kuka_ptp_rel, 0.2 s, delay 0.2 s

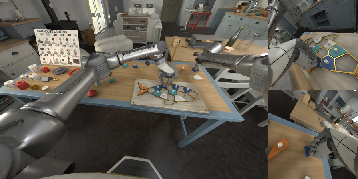R joints 85 50 -102 52 77 -42 57, 890 -450 11, 6 -3 -100, 92 -38 6, 2, tips 17 40 134, 26 58 136, 6 60 135, -11 43 69. L joints 84 19 -63 71 115 -73 -56, 620 -142 26, -4 -6 -100, 48 88 -8, 4, tips 17 -38 134, 26 -59 136, 7 -57 136, -11 -47 60. Torso joints 558. Base. Head 7 45. Camera 137 8 445, 69 9 -72, 13 -99 0

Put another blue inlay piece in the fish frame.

R: PTP_REL {A1 0.06, A2 0.08, A3 0.02, A4 0.08, A5 0.01, A6 -0.06, A7 -0.02}
R: GRIP(0.0)
R: SET_thumb({thumb_x -0.7, thumb_y -3.8, thumb_z 1.3})
R: SET_index({index_x 0.8, index_y 1.6, index_z 0.6})
R: SET_ring({ring_x 0.0, ring_y 0.5, ring_z -1.8})
L: PTP_REL {A1 0.09, A2 0.02, A3 0.06, A4 0.02, A5 0.04, A6 -0.07, A7 0.08}
L: GRIP(8.1)
L: SET_thumb({thumb_x -0.8, thumb_y 3.2, thumb_z 0.2})
L: SET_index({index_x -0.1, index_y -3.3, index_z 0.3})
L: SET_middle({middle_x 0.0, middle_y -3.5, middle_z 0.1})
